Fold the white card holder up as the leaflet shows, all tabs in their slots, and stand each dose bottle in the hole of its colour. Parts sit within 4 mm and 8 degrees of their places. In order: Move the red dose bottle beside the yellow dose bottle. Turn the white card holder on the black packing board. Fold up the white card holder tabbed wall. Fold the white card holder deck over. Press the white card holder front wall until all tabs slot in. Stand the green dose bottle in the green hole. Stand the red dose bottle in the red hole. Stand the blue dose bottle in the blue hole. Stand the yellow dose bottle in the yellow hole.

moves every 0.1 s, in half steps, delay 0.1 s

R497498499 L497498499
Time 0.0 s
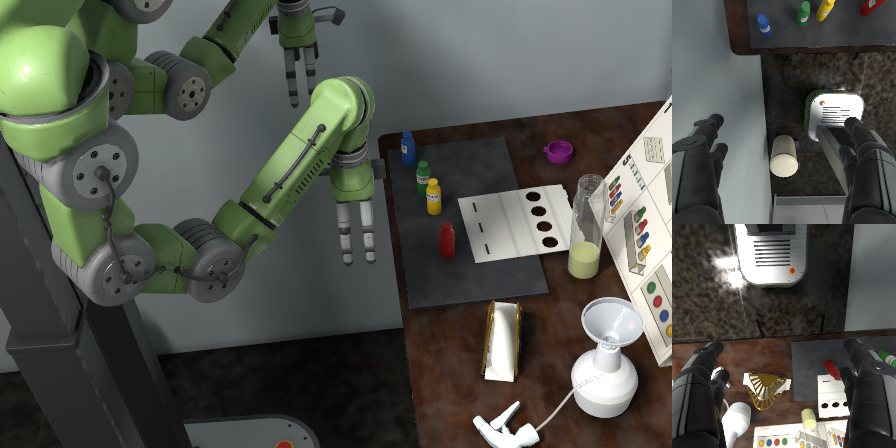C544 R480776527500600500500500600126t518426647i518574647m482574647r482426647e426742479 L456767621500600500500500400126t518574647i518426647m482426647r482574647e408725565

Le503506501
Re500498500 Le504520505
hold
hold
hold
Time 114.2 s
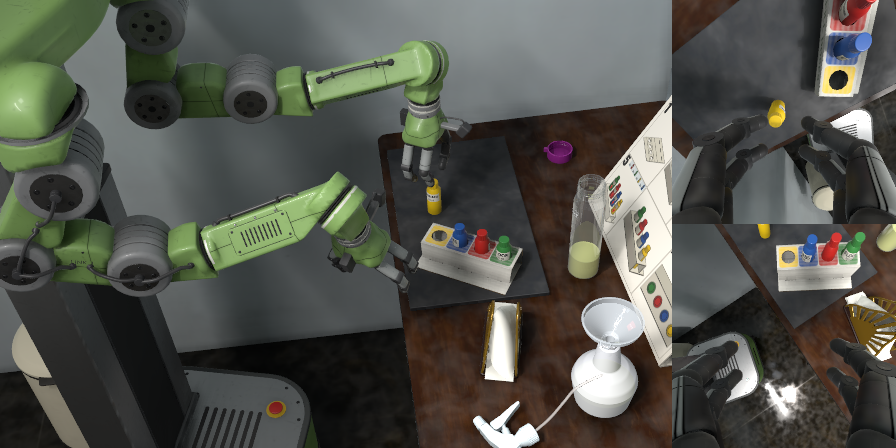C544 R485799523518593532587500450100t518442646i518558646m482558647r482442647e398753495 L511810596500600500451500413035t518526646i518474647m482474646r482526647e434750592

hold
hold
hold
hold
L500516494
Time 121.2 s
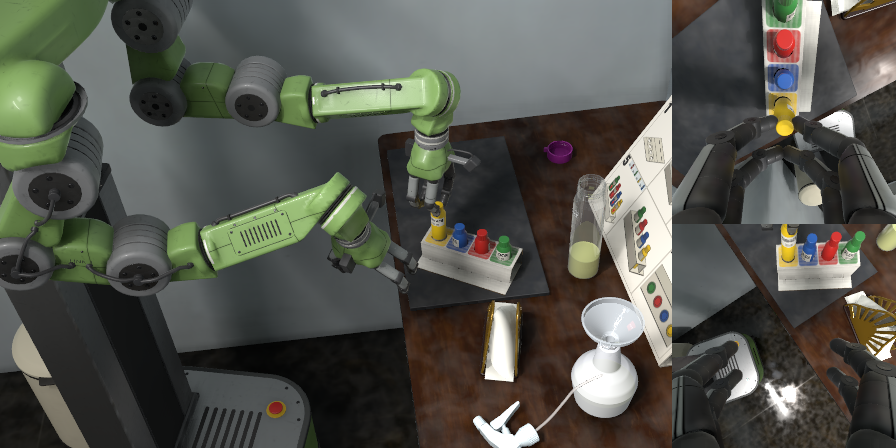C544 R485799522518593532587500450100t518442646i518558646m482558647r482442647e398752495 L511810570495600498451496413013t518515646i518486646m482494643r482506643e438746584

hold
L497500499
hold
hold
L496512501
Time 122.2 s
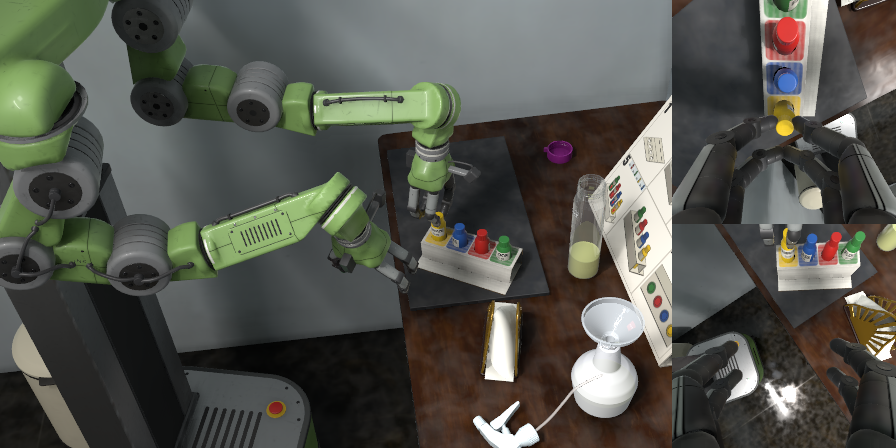C544 R485799523518593532587500450100t518442646i518558646m482558647r482442647e398752495 L511817571495600498451496413013t518515646i518486646m482494643r482506643e438749584

L497506499
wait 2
Lt500492497i500511496m500504498r500495498
Lt500497499i500504499m500502499r500498499
L500500500t500501500i500499500m500499500r500501500
Lt500501500i500499500m500499500
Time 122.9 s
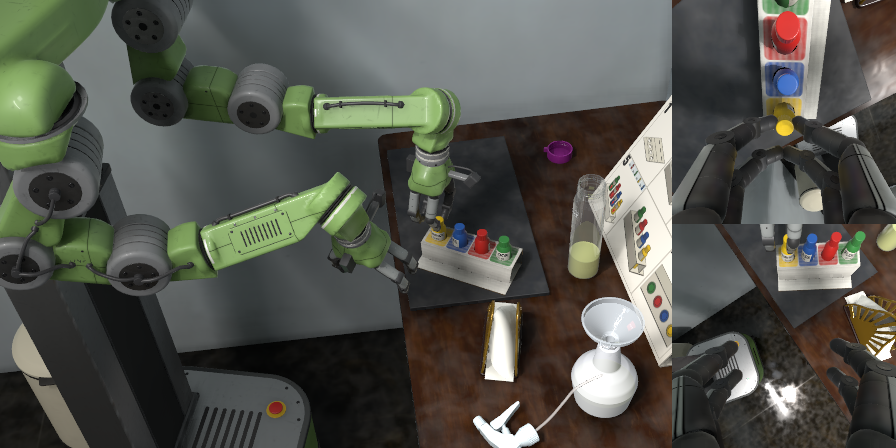C544 R485799523518593532587500450100t518442646i518558646m482558647r482442647e398752495 L511819571496600498451496413014t518515646i518485646m482493643r482506643e438750584

Lt500502500i500498500m500498500r500502500
Lt500502500i500498500m500498500r500503500
Lt500506500i500494500m500492501r500508501
Lt500509500i500491500m500486502r500514502
Lm500486503r500514503
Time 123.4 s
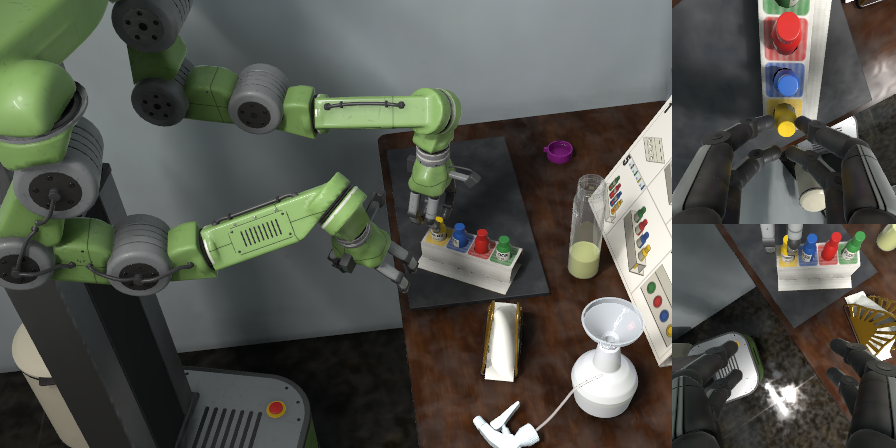C544 R485799523518593532587500450100t518442646i518558646m482558647r482442647e398752495 L511820571495600498451496413024t518521646i518481647m482488643r482512644e439750584

Lt500503500m500490502r500511502
Lm500494501
Lm500497501r500503501
L497494499
L495476497r500501500e499496498
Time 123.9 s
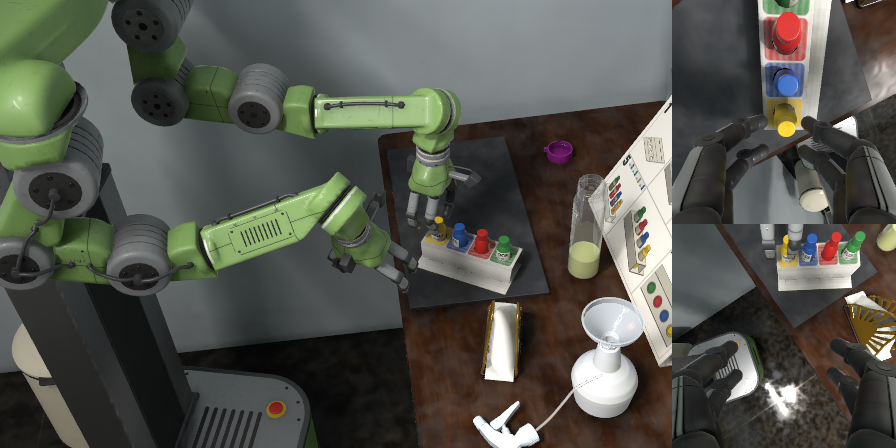C544 R485799523518593532587500450100t518442646i518558646m482558647r482442647e398752495 L511820571495600498451496413035t518526646i518474647m482475646r482525646e439750584

L495452497e497490499
L496428499t500500501
L498416501
L499424503e508474499
L499442504e510488499
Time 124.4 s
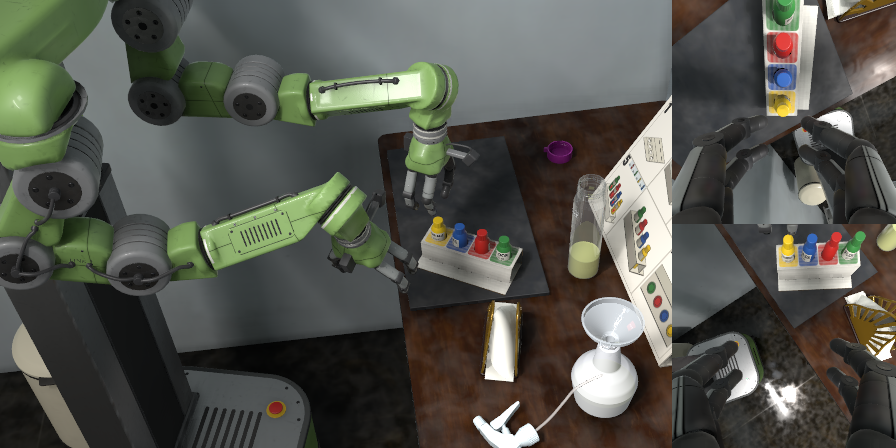C544 R485799523518593532587500450100t518442646i518558646m482558647r482442647e398752495 L511804570496600498451497413035t518526647i518474647m482474647r482526646e438745584

L499466503e508494499
L500486500e506494500
Le504498499
hold
hold
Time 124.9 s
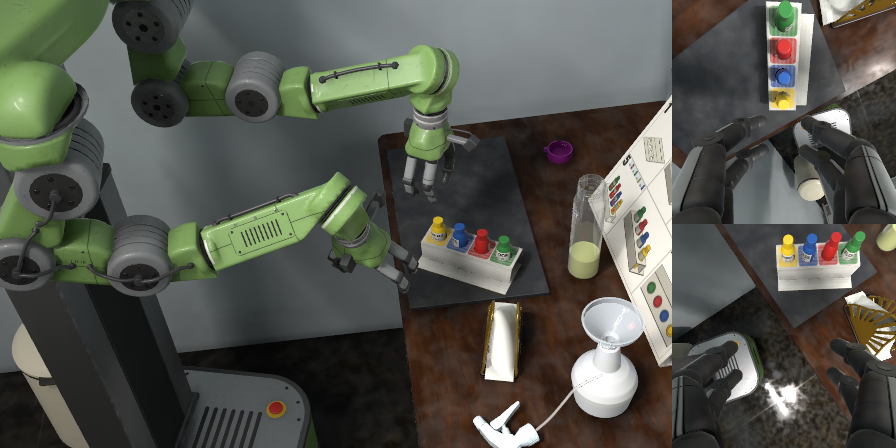C544 R485799523518593532587500450100t518442646i518558646m482558647r482442647e398752495 L511798571496600498451496413035t518526647i518474647m482474647r482526646e439744584

hold
L498498501
hold
hold
hold
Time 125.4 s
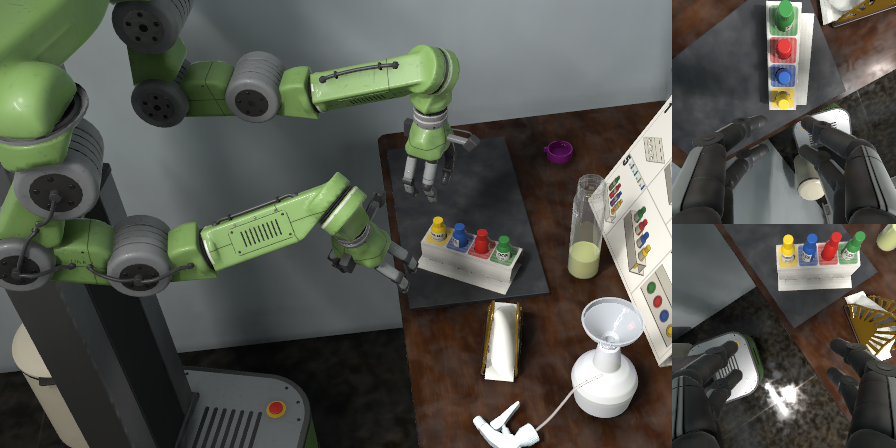C544 R485799523518593532587500450100t518442646i518558646m482558647r482442647e398752495 L511798571495600498451496413035t518526647i518474647m482474647r482526646e439744584

hold
hold
hold
hold
hold
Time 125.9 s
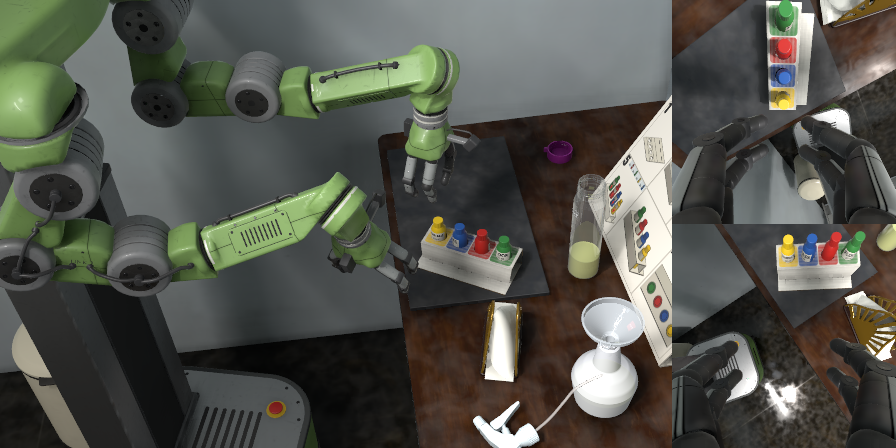C544 R485799523518593532587500450100t518442646i518558646m482558647r482442647e398752495 L511798571495600498451496413035t518526647i518474647m482474647r482526646e439744584

done
